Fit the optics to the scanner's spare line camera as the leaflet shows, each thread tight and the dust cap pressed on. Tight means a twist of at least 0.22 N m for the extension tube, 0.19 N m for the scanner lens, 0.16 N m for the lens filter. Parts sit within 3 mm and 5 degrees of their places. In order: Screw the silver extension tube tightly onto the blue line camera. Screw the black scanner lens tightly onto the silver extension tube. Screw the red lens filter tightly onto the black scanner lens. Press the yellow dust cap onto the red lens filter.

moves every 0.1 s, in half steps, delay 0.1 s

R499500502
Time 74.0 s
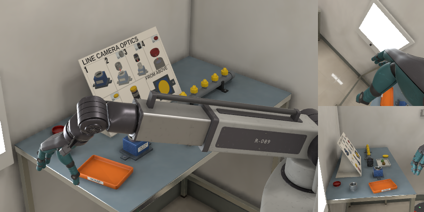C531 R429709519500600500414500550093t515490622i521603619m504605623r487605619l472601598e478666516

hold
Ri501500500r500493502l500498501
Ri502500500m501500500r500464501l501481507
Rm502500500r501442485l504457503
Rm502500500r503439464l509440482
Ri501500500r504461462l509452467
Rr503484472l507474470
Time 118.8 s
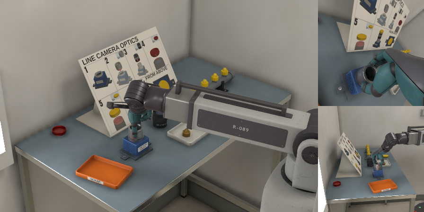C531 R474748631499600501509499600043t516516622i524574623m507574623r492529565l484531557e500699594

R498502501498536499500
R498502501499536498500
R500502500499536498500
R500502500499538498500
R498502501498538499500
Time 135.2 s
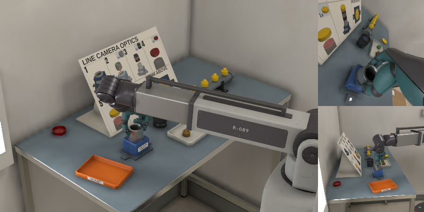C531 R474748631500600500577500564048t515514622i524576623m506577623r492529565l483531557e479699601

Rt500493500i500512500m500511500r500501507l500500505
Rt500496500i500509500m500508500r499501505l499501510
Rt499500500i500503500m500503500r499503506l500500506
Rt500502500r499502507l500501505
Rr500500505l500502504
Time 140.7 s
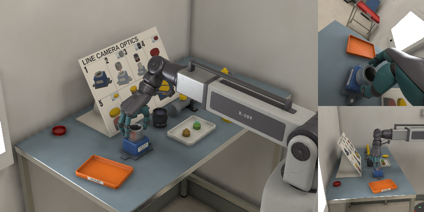C531 R474748630500600500417500444062t515509622i524586623m507587623r491531579l482532570e513699632

hold
Rt500501500m500498500
Rt500505500i500497500m500495500
hold
Ri500497500m500494500
Ri500497500m500494500
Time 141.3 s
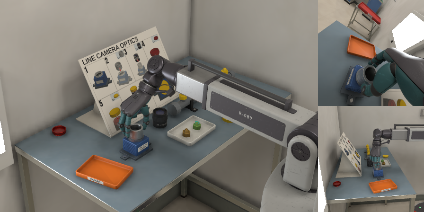C531 R474748630500600500418500443055t515513622i524583623m507582623r491531579l482532570e513699633

Rm500494500
Rt500497500i500498500m500494500
Ri500498500m500494500
Ri500498500m500494500
Rm500499499
Ri500498500
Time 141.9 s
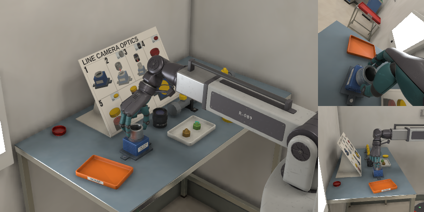C531 R474748630500600500418500443051t515511622i524579623m506574624r491531579l482532570e513699633

Ri500498500
Ri500498500
Ri500495500
Ri500493500
Ri500492500
Rt500502500i500497500
Rt500507499i499495499m500497499r500500498l500500499
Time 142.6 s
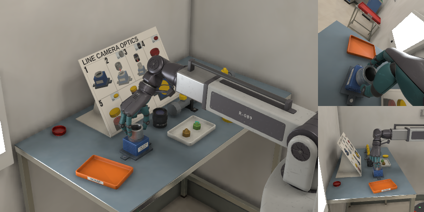C531 R474748630500600500418500443049t515511622i524573623m506575623r491531579l482532570e513699633

Rt501513498i499492498m500494498r500499496l501499496
Rt501518497i499489498m499490498
Ri499488498r500499496l502499496
Rt501517497i498486498m500489498r500499496l502500496
Rr500499496l501500496
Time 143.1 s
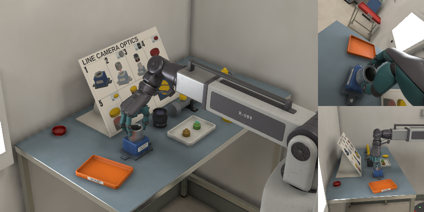C531 R474748630500600500418500443043t515515622i524573623m506573623r492530575l483531566e513699633

Ri498487498m500490497r500499496l501499496
Rt501518496r500499496l500499496
Rr500499496l500500496
R501500502500506500500r500499496
R500500500500514500500r500499496l500500498
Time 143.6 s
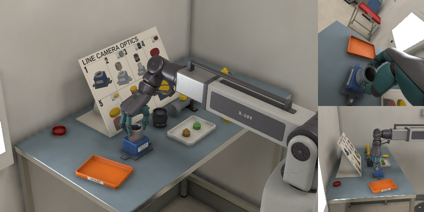C531 R474748630500600500418500443043t515515622i524572623m506573623r492529569l483530559e513699632

R500500500500518500500t501516497i499488498m500491497r500500496
R499500502500520500500t502514497i499489498
R499500502500526500500t503516497
R501500502500534500500t502512498i498490498m500493498r500501497
R501500502500536500500
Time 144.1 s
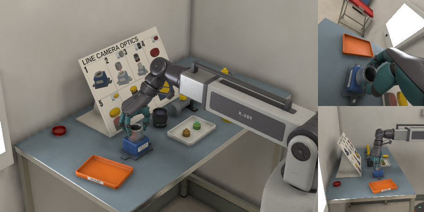C531 R474748630500600500409500459043t515515622i525572623m506573623r492528565l483531557e516699629

R501500502500536500500t502514498m500491498
R501500502500536500500t503516497i498488498m500490497
R501500502500536500500t503518496i498487498m499489497
R501500502500536500500t504518496
R501500502500536500500
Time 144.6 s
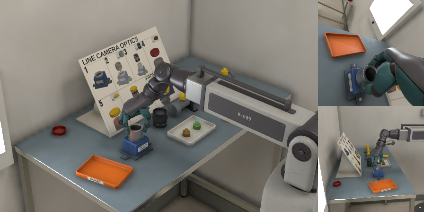C531 R474748630500600500401500489043t514515622i524572623m507573623r492529564l483530557e520699621

R500500500500536500500
R500500500502536499500
R501500502502536499500
R501500502500536500500
R501500502500536500500
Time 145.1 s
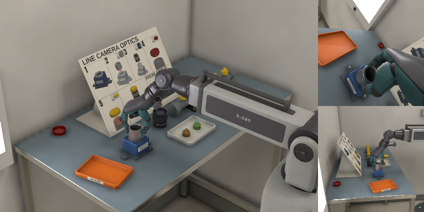C531 R474748631500600500404500527043t515515622i524572623m506573623r492529564l483530557e521699612

R500500500500536500500
R500500500500536500500
R500500500502536499500
R501500502502536499500
R501500502500536500500
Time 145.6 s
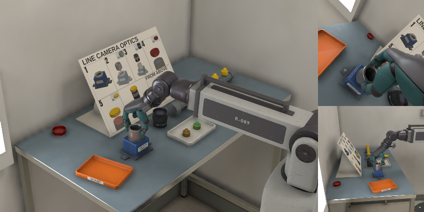C531 R474748631500600500418500558043t515515622i524572623m506573623r492529564l483530557e520699605

R500500500500536500500
R500500500500536500500
R500500500499536498500
R500500500499536498500
R500500500500536500500
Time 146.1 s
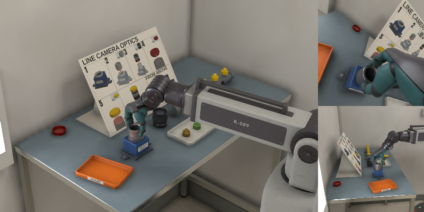C531 R474748631500600500443500582043t515515622i524572623m505573623r492529564l483530557e515699599

R500500500500536500500
R500500500499536498500t502517497
R500500500499536498500
R500500500500536500500
R500500500500538500500
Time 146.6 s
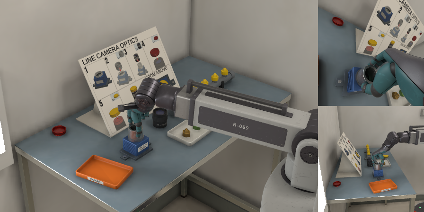C531 R474748631500600500474500597043t515515622i524572623m505573623r492529564l483530557e508699595

R500500500499538498500
R499500498499536498500
R499500498499536498500
R499500498499536498500
R499500498499536498500
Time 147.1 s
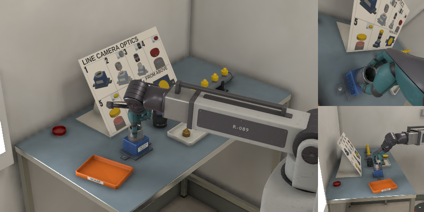C531 R474748631500600500509500600043t514515622i524572623m506573623r492529564l483530557e499699594

R499500498500536500500
R499500498500536500500
R499500498498536499500
R499500498498536499500
R498500499499536498500
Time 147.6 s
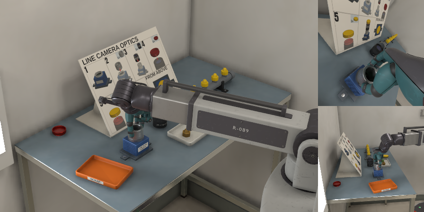C531 R475748631499600501539500592043t515515622i524573623m506573623r492529564l483530557e490699596

R498500499499536498500
R499498498498536501500
R499500498498530501500
R498500499499524498500
R498500499499518498500
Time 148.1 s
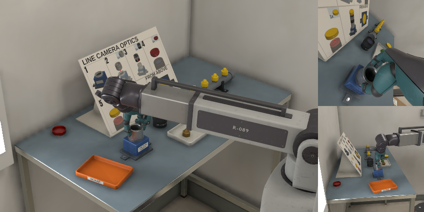C531 R475748631499600501569500572043t515515622i524573623m506573623r492529564l483530557e482699599

R499500498498514501500
R499500498498508501500
R498500499
hold
hold
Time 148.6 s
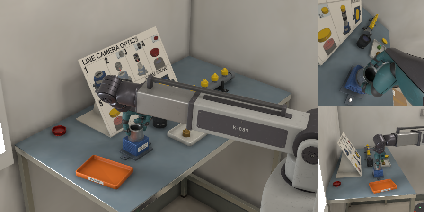C531 R475748631500600501577500564043t515515622i524573623m506573623r492529564l483530557e479699601

Rt501509499i499493499m500495499r500500499
Rt500501500i500501500m500501500r500500499
Rt500499500r499500500
Rr499500500
Rt500499500i499500500m500500499r500500499
Rt500498500r500500499
Rt500495500i500504500m500504500r500500501l500500501
Rt500493500i500511499m500510500r500500503l500500502
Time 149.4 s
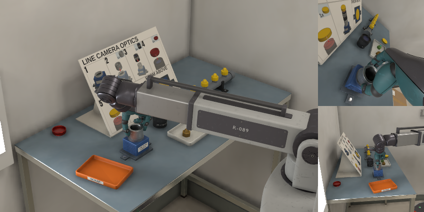C531 R475748631500600500576500565048t515513622i524576623m506576623r492529565l483530557e479699601

Rt500494500i500514499m500511500r499502509l500501508
Rt500498500i500508500m501507500l500500506
Rt500501500i500501500m501502500r500501506l500501509
Rt500502500r500500505l500501505
R501500502500498500500t500502500r500501503l500502504
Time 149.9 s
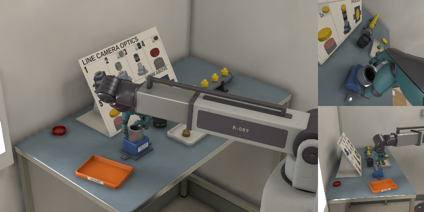C531 R475748631500600500576500565065t515508622i524587623m506587623r492530574l482531566e479699601

R501500502500492500500r500501503l500501502
R500500500500484500500l500501502
R500500500500480500500l500500503
R499500502500474500500
R499500504500468500500
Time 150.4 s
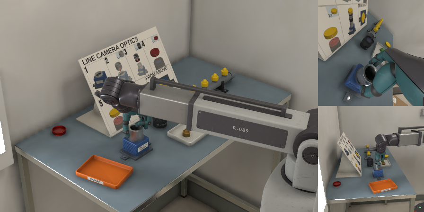C531 R475748630500600500567500574062t515509622i524586623m507587623r492531578l482532570e482699599

R501500502500464500500
R501500502500464500500
R499500502500464500500
R499500502500462500500
R501500502500462500500
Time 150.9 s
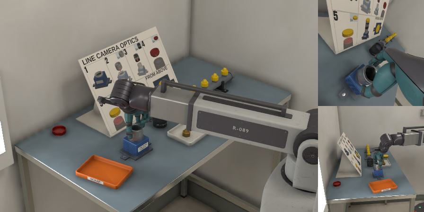C531 R474748631500600500538500593062t515509622i524586623m507587623r492531578l482532571e489699595

R501500502501464502500
R499500502501464502500
R499500502500462500500
R501500502500462500500
R500500500501464502500
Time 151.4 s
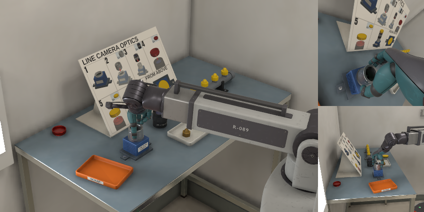C531 R474748631501600500506500600062t515509622i524586623m507587623r492531578l482532571e499699594

R500500500501464502500
R501500502500462500500
R499500502498462501500
R499500502498464501500
R499500504500464500500
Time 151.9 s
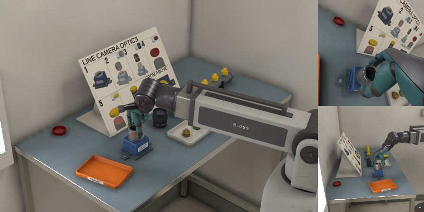C531 R474748631500600500466500594062t515509622i524586623m507587623r492531578l482532571e508699595

R499500502501462502500
R501500502499464502500
R501500502498464501500
R498500501500462500500
R499500502500462500500
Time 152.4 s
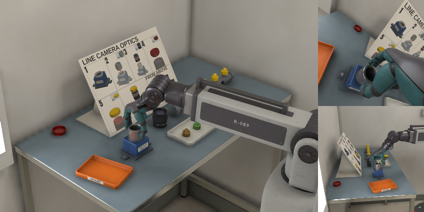C531 R474748631500600500435500576062t515509622i524586623m507587623r492531578l482532571e516699600

R499500502500464500500
R499500502498464501500
R500500500498462501500
R500500500501462502500
R498502501500464500500
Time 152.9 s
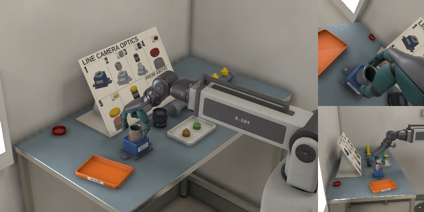C531 R474748631500600500414500551062t515509622i524586623m507587623r492531578l482532571e520699606

R499502502498464501500
R501500502498462501500
R501500502500462500500
R499500502500464500500
R501500502498464501500
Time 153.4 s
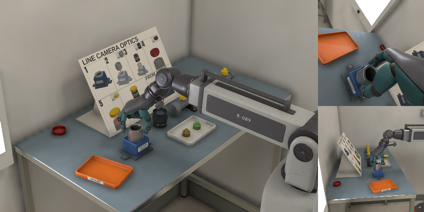C531 R474748630500600501401500514062t515509622i524586623m507587623r492531578l482532571e521699614

R500500500498462501500
R498500501500462500500
R499502502499464498500
R501502502499464498500
R500500500500462500500
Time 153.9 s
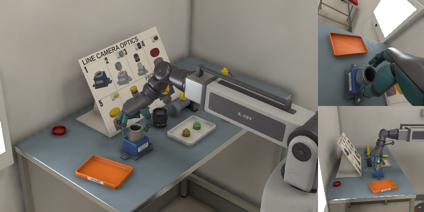C531 R474748630500600500402500478062t515509622i524586623m507587623r492531578l482532571e519699623

R500500500498462501500
R501500502498468499500
R501500502499474498500
R499500502500478500500
R499500502498482501500
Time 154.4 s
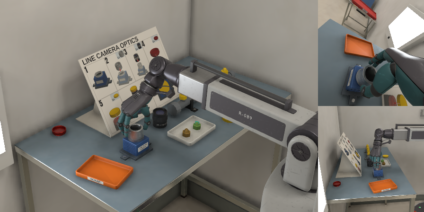C531 R474748630500600500414500449062t515509622i524586623m507587623r492531578l482532571e515699630

R498500501498488501500
hold
hold
Rt500501500i500497500m500498500
Rt500505500i500494500m500495500
hold
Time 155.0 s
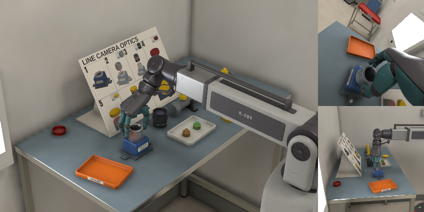C531 R474748630500600500418499443061t515510622i524585623m507586623r492531578l482532571e513699633

Ri500494500m500495500
Rt500498500i500495500m500495500
Rt500497500i500495500m500495500
Ri500495500m500495500
Ri500495500m500495500
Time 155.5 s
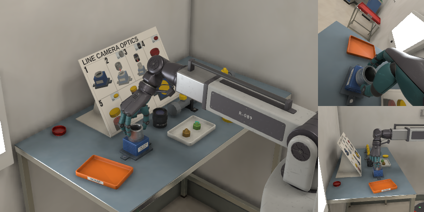C531 R474748630500600500418499443051t515511622i524576623m507578623r492531578l482532571e513699633

Ri500495500m500495500
Ri500501500m500495500
Ri500501500m500495500
Rt500505500i500497500m500498500r500500499
Rt500511498i499494499m500496498r500499497l501500498
Rt501517497i499491499m499493497r500499496l502499496
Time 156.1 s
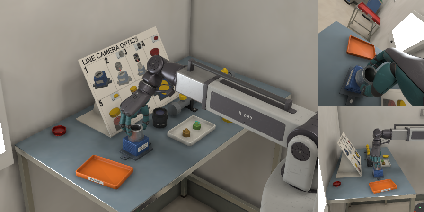C531 R473748630500600500418499443046t515512622i524573623m507573623r492531578l482532571e513699632

Rt501518497i499490499m499490497r500499496
Rt501518497i499487498m499488497r500499496l502499496
Rm500488497r500499496l501499496
Rt501516497i499489498m500490497r500499496l501499496
Rt501513498i499492499m500492498r500499496l501499496
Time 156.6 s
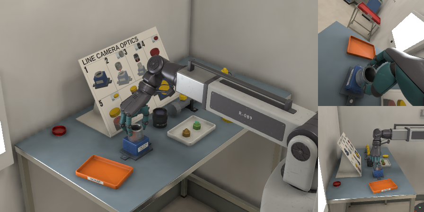C531 R474748630500600500418499443043t515514622i524571623m506572623r492530573l483530564e513699633

Rr500499496l501500497
R501502502500506500500r500499496l501500497
R501502502500512500500r500499496
R501500502500516500500t502514497i498491498r500499496l500501498
R501502504499520498500t502516497i498490498m500490497r500500496
R501502504500528500500t502518497i498489498m500489497l500501499
